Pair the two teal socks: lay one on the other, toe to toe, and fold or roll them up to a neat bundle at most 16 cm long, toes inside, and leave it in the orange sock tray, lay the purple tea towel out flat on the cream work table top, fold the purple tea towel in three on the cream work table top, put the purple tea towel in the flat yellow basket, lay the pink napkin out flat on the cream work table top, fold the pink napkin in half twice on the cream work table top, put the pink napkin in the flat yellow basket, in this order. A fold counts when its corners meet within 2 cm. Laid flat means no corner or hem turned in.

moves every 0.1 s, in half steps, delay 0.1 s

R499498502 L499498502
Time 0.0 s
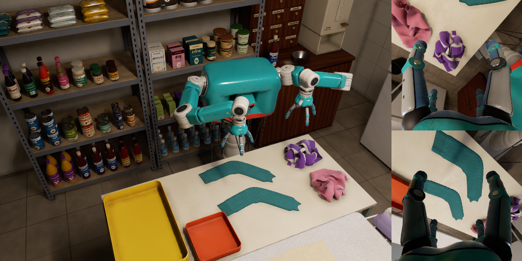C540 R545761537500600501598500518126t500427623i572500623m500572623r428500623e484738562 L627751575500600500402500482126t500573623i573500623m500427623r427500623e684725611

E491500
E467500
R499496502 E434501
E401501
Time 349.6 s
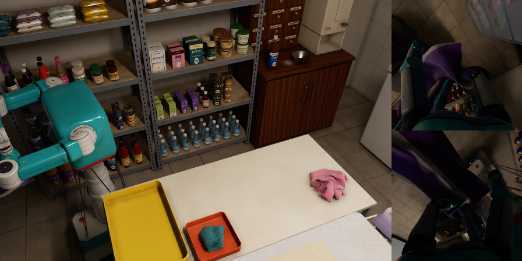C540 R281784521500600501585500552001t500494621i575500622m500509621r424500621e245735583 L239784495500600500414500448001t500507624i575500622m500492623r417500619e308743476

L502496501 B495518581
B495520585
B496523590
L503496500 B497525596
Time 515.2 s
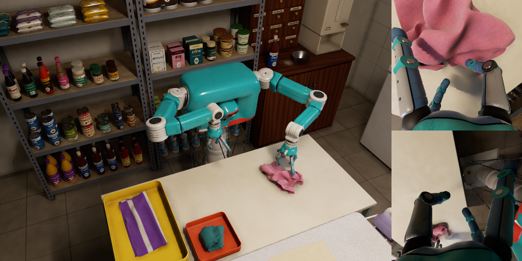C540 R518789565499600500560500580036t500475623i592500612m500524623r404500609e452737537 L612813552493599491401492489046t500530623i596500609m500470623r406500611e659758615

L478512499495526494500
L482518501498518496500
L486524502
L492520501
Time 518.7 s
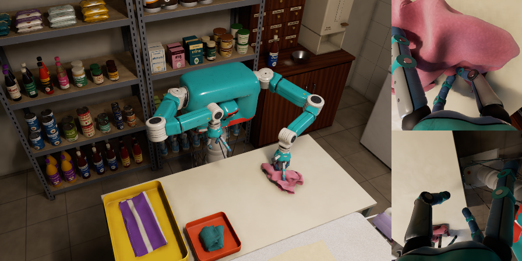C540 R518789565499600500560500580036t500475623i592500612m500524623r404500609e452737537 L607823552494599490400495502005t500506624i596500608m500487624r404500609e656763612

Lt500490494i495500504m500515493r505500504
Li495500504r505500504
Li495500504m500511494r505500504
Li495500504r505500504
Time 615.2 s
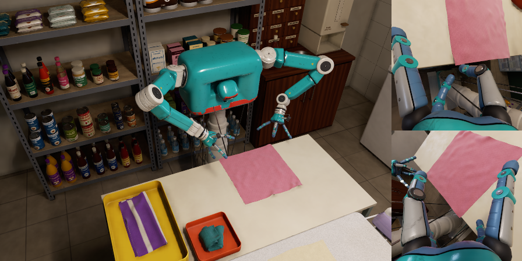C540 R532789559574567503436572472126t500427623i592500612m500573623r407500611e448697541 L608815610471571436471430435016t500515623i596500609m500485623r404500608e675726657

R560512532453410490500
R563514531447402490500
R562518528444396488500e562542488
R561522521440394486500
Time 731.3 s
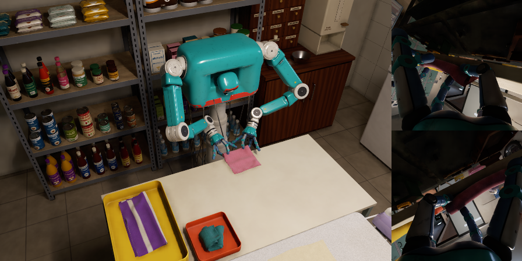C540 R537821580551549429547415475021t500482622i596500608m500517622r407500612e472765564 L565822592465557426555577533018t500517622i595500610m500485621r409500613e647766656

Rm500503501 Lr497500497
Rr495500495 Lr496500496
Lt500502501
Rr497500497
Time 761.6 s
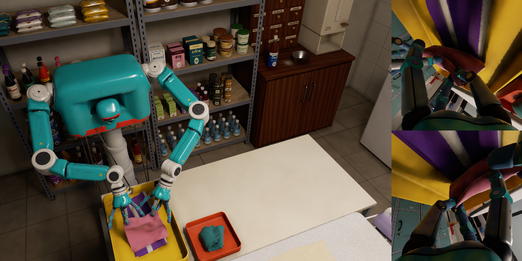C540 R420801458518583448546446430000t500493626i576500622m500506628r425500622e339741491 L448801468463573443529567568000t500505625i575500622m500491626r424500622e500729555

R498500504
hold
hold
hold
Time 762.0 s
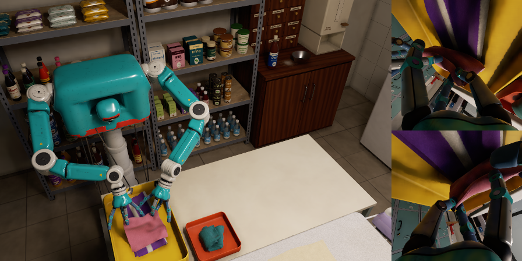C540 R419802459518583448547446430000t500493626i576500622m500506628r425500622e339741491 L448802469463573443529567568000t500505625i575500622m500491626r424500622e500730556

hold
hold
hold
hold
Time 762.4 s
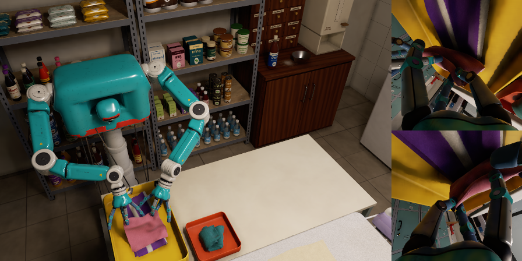C540 R419801459518583448547446430000t500493626i576500622m500506628r425500622e339741491 L448802469463573443529567568000t500505625i575500622m500491626r424500622e500730556

hold
hold
hold
hold
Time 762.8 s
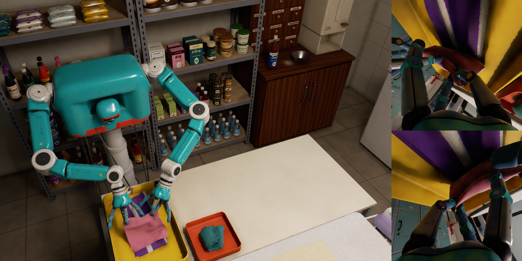C540 R419801459518583448547446430000t500493626i576500622m500506628r425500622e339741491 L448802469463573443529567568000t500505625i575500622m500491626r424500622e500730556

hold
hold
hold
hold
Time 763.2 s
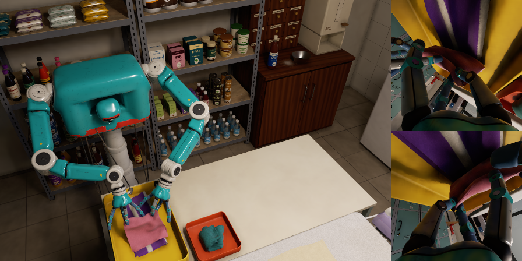C540 R419801459518583448547446430000t500493626i576500622m500506628r425500622e339741491 L448802469463573443529567568000t500505625i575500622m500491626r424500622e500730556

hold
hold
hold
hold
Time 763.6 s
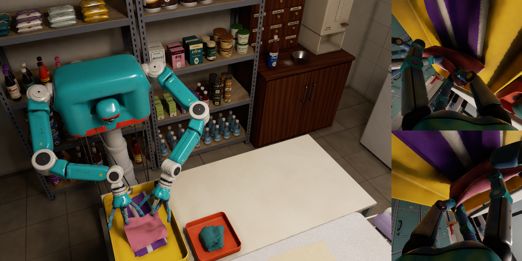C540 R419801459518583448547446430000t500493626i576500622m500506628r425500622e339741491 L448802469463573443529567568000t500505625i575500622m500491626r424500622e500730556

hold
hold
hold
hold
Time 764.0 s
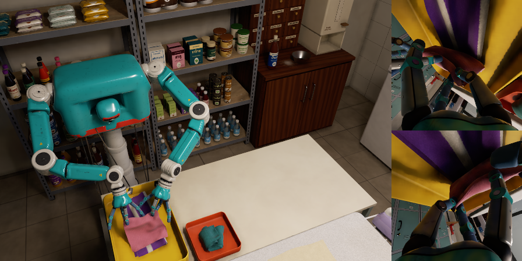C540 R419801459518583448547446430000t500493626i576500622m500506628r425500622e339741491 L448802469463573443529567568000t500505625i575500622m500491626r424500622e500730556

R497500505499498502500 L497500505499502497500
R496504512498498504500 L497504510498502495500
R494510517496496503500 L495508515498502495500
R494512521496496504500e497504501 L493510519496502496500
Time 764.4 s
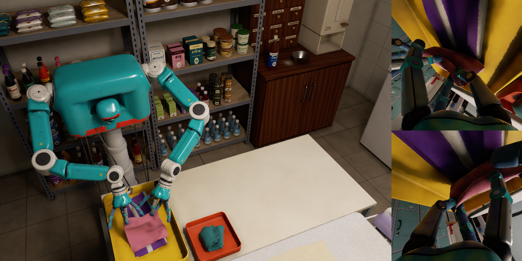C540 R419802460518583448548446431000t500493626i576500622m500506628r425500622e339742492 L448802469463574443531567568000t500505625i575500622m500491626r424500622e500730556

R492512521496496504500 L492512521496502494500
R494510521496496504500 L493512523496502494500
R491512522496496504500 L492510521496504494500
R491510522496494504500 L491510522496504494500
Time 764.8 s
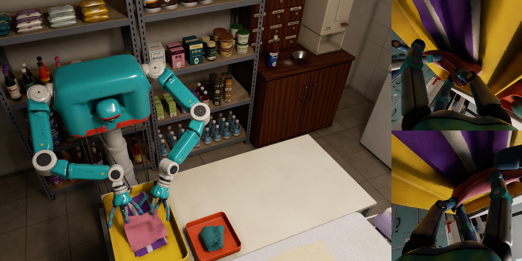C540 R418806464517582446552446434000t500493626i576500622m500506628r425500622e338743492 L447805473466574442535567565000t500505625i575500622m500491626r424500622e501734559

R492512521496494504500 L491510522496504494500
R491512518496496504500 L491510522496506494500
R492510521496496504500 L493506519496506494500
R495508520494494504500 L494506517496504496500
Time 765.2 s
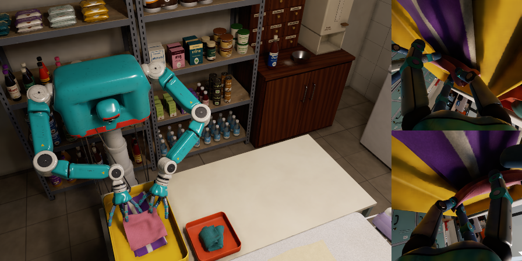C540 R416809468517581444556445438000t500493626i576500622m500506628r425500622e338745493 L445808478467574441540567562000t500505625i575500622m500491626r424500622e502738562

R496506516496496504500 L495504513497502496500
R497504510496498503500 L496504512499502497500
R497502505
hold
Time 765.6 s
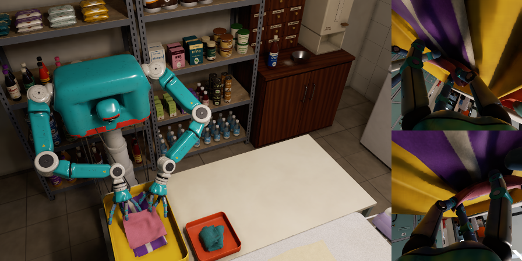C540 R415811471516579441559445442000t500493626i576500622m500506628r425500622e338747494 L444810481468574441544567560000t500505625i575500622m500491626r424500622e502740564

L499496502
hold
hold
hold
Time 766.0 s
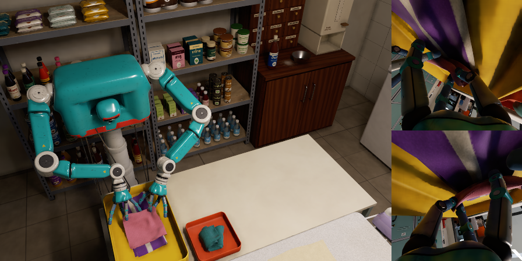C540 R415811471516579441559445442000t500493626i576500622m500506628r425500622e338747494 L444810481468574441544567560000t500505625i575500622m500491626r424500622e502740564

hold
hold
hold
hold
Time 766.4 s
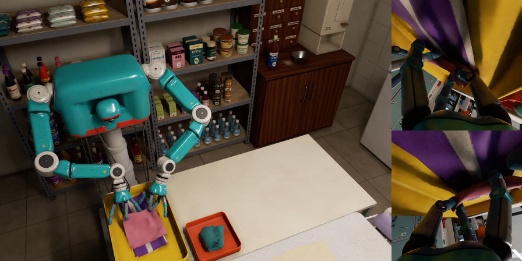C540 R415811471516579441559445442000t500493626i576500622m500506628r425500622e338747494 L444810481468574441544567560000t500505625i575500622m500491626r424500622e502740564

hold
hold
hold
hold
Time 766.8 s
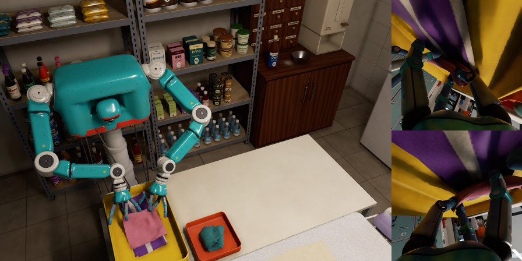C540 R415811471516579441559445442000t500493626i576500622m500506628r425500622e338747494 L444810481468574441544567560000t500505625i575500622m500491626r424500622e502740564

hold
hold
hold
hold
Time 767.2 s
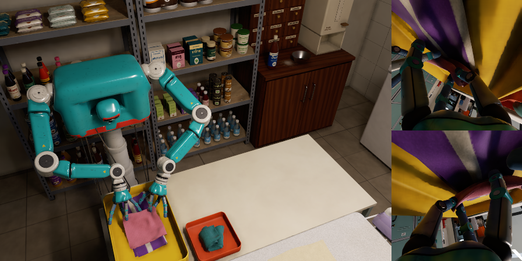C540 R415811471516579441559445442000t500493626i576500622m500506628r425500622e338747494 L444810481468574441544567560000t500505625i575500622m500491626r424500622e502740564

hold
hold
Rt500516491 Lt500485492
Rt500509494i505500497m500485493r495500497 Lt500492495i506500497m500513492r495500497
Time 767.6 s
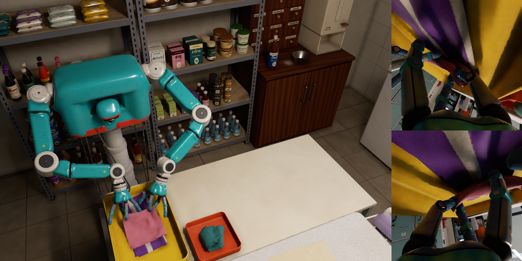C540 R415811471516579441559445442000t500493626i576500622m500506628r425500622e338747494 L444810481468574441544567560000t500505625i575500622m500491626r424500622e502740564

Rt500498496i512500493m500500496r488500494 Lt500505497i512500494m500500496r486500492
Rt500490497i515500491m500512496r485500491 Lt500515499i517500489m500492497r486500491
Rt500489498i515500490m500518497r487500492 Lt500514498i513500491m500490498r489500493
Rt500491500i511500492m500516496 Lt500510499i510500492m500490500r490500492
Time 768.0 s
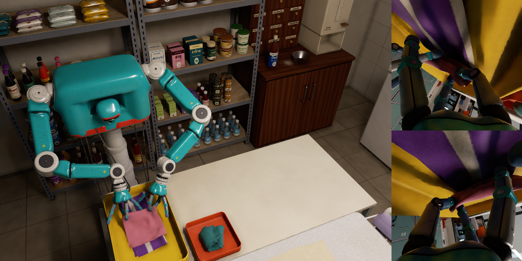C540 R415811471516579441559445442008t500487623i588500615m500509624r411500615e338747494 L444810481468574441544567560012t500514624i588500615m500488622r412500615e502740564

Rt500496501m500507499 Lt500503500m500495501
Rt500499500r495500495
Rt500501500 Lt500499500
Rr497500497
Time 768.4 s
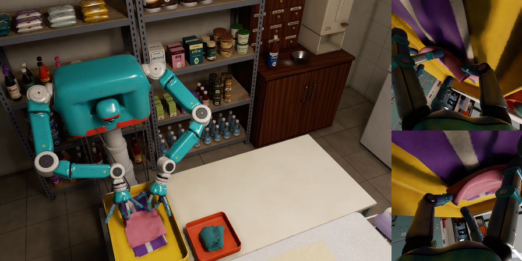C540 R415811471516579441559445442026t500480623i596500608m500520623r407500611e338747494 L444810481468574441544567560024t500519623i595500609m500481623r405500609e502740564

R498496504
R496496507 L496496507
R494496512 L495496515
R490496520 L492498525
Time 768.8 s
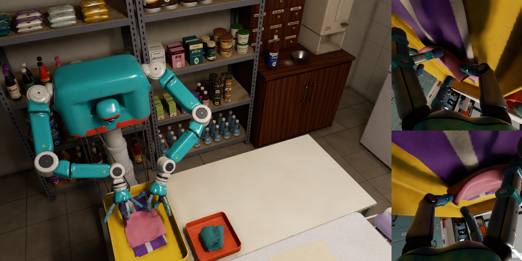C540 R414811472516579441559445442024t500481623i597500608m500519623r404500608e337747494 L443810482468574441544567560024t500518623i596500609m500481623r404500608e503741565

R489496526e494498499 L490498533
R487492529502500501500 L489492535498500499500
R487488529 L489486535
R488486528504502502500 L491478527502500501500
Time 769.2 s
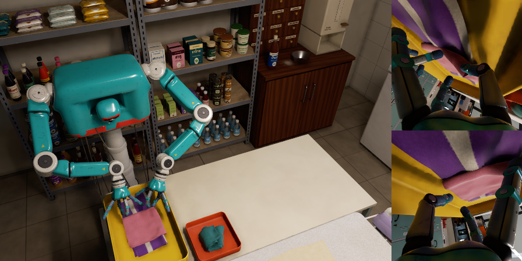C540 R413811476516579442560445442024t500481623i597500608m500519623r404500608e336747494 L442810487468574440544567559024t500518623i596500609m500481623r404500608e504743569

R490480520504502500500 L495470518504498500500e513480500
R491472513505502498500 L500460513505498498500
R491464509505502498500 L504456511505498498500
R490460506507504499500 L507454508507496499500
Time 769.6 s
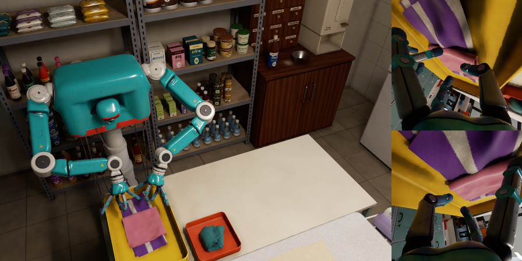C540 R410807481516581444559447439024t500481623i597500608m500519623r404500608e334747493 L441805492469575442544566561024t500518623i596500609m500481623r404500608e507740570

R491462504508504497500 L511458505510494498500
R490462497510504498500 L515460501513492497500
R488462492512502499500 L519462498513492497500
R489462490513502497500 L522460496513492496500
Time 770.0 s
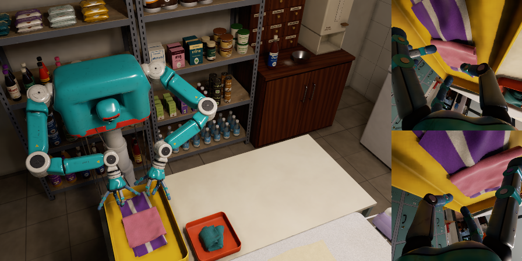C540 R408799481515585450556451434024t500482623i597500608m500519623r404500608e330743490 L444795493473580447541560569024t500518623i596500609m500481623r404500608e510731568

R488464487513504497500e483476485 L524460497513492496500
R487464487512504499500 L524464497513492497500
R486464484513504500500 L524468497513492497500
R485466481513504500500 L522470496513492497500
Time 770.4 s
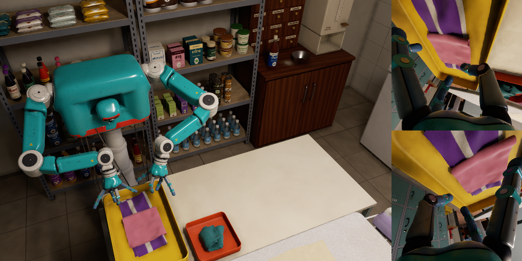C540 R406792479516589456554455429024t500482623i597500608m500519623r404500608e327739488 L449789492477585453539552576024t500518623i596500609m500481623r404500608e511725566

R487468482512504499500 L519474494513492497500
R488470483512502499500 L517476493513492497500
R490472484513502500500 L514476494513492497500
R492474480513502502500 L514478494513490497500
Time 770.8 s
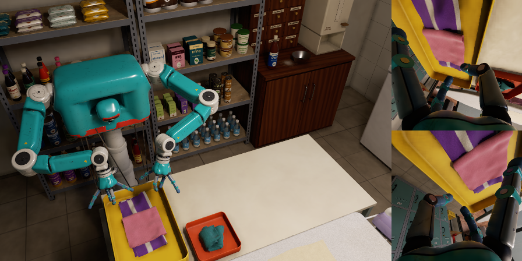C540 R403786475515592465552462424024t500482623i597500608m500519623r404500608e323735486 L453784491482590460535544583024t500518623i596500609m500481623r404500608e511719564

R494476481513500502500 L514480494512490499500e494476486
R494478481513500502500 L515482492513492500500
R495478479513500502500 L515482492513492497500
R496480478512500504500 L512486490513492497500
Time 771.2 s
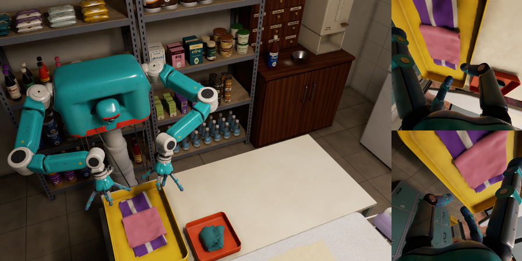C540 R402782471514596474552471420024t500482623i597500608m500519623r404500608e322732484 L457780489485593468529535589024t500518623i596500609m500481623r404500608e510715561

R497482480510500503500 L510488489512492499500
R498486486508500502500 L508490493509492500500
R498488490506500501500 L504492496
L503494499503498499500
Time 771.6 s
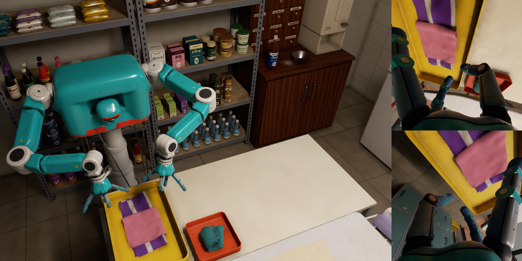C540 R401779466512598482553478418024t500482623i597500608m500519623r404500608e322729484 L459779487488596475524528593024t500518623i596500609m500481623r404500608e508713558

hold
hold
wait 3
R499498502
hold
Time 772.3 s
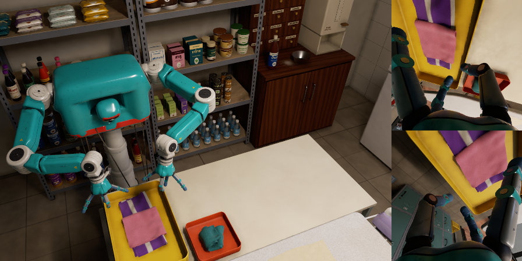C540 R401778466512598483553479418024t500482623i597500608m500519623r404500608e322729483 L460778486488596476523526594024t500518623i596500609m500481623r404500608e507713557

hold
R484492514497502496500t500491500m500508500 L500492518497498501500t500509500m500492500
R466488528496502491500t500482500m500517500 L501486538494496504500t500517500m500483500
R450482542495500488500t500476500m500524500 L500482558492496507500t500523500m500476500
R442480549494500486500t500474500m500527500 L501480570492494507500t500525500m500473500
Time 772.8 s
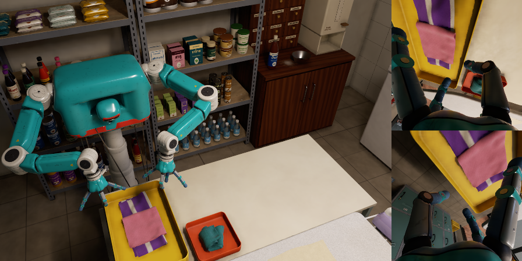C540 R396777469516597481551476418047t500469623i597500608m500529623r404500608e317730484 L460777491487595473521529593046t500531623i596500609m500471623r404500608e510712561

R439480550492502485500t500474500m500528500 L501478574490494506500t500526500m500472500
R441480551492502485500t500473500m500528500e418498517 L500476576489494508500t500527499m500472499
R441478551492500485500t500482500m500523499 L501478574491494509500t500522500m500477499
R442480549494500486500 L501480568491494509500
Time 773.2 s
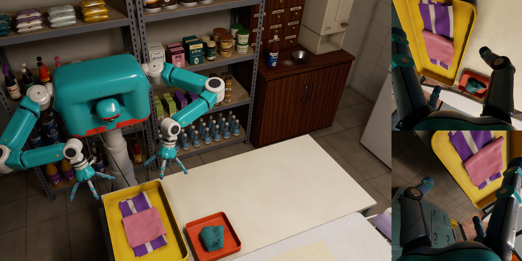C540 R383773480527593475547465419115t500435624i596500608m500564624r404500608e300730486 L460773507483592465515537592113t500564624i596500609m500437624r404500608e519710574

R453484539495500488500t500495499 L500482554492494507500
R469486527496502491500m500501500 L499484538496496504500
R486492515 L499492520
hold
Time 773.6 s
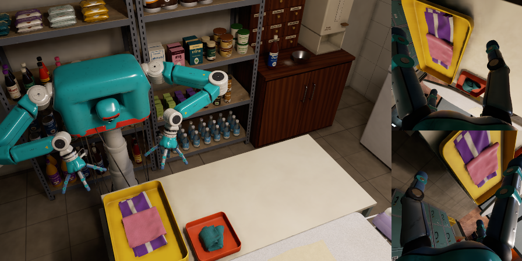C540 R375770488534589471543458420126t500427623i596500608m500573623r404500608e286730492 L460770518480590460510542590126t500573624i596500609m500427623r404500608e524708586

R500496500
L500496500
L499496502498500499500
hold
